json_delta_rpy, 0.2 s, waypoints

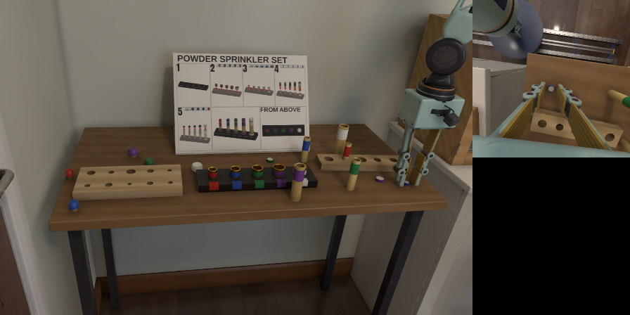R 367 -318 828, 0 0 -100, 100 0 0, 34. Base. Camera 1029 509 1368, -18 -86 -48, -98 17 6

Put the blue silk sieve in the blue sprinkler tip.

{"arm": {"position": {"x": -0.3, "y": 0.3, "z": -0.1}, "grip": 0.00}, "base": {"forward": 0.4, "left": -0.1, "turn_left": 0.0}}
